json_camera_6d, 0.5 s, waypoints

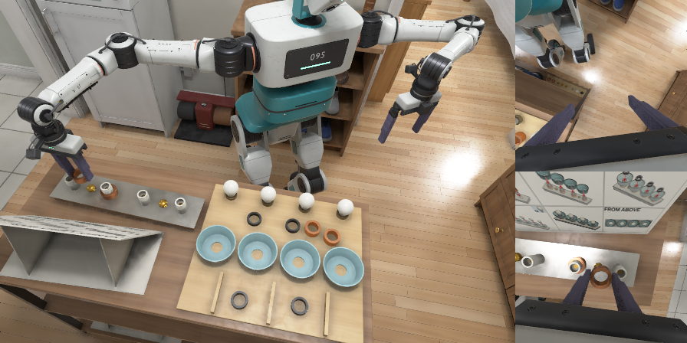R -549 9 1009, -2 60 80, -97 -20 13, 49. L 473 -127 1087, -3 61 79, 93 -28 25, 128. Base. Camera 935, 3 -61 -79
{"right": {"position": [-0.549, 0.009, 1.009], "rotation": [-0.241, 0.771, -0.590, -0.970, -0.202, 0.133], "gripper": 0.049}, "left": {"position": [0.473, -0.127, 1.087], "rotation": [-0.373, -0.745, 0.553, 0.927, -0.277, 0.251], "gripper": 0.128}, "base": [0.000, 0.000, 0.000]}

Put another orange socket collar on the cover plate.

{"right": {"position": [-0.600, 0.009, 1.024], "rotation": [-0.216, 0.770, -0.600, -0.976, -0.189, 0.109], "gripper": 0.039}, "left": {"position": [0.473, -0.127, 1.087], "rotation": [-0.373, -0.745, 0.553, 0.927, -0.278, 0.250], "gripper": 0.128}, "base": [0.000, 0.000, 0.000]}
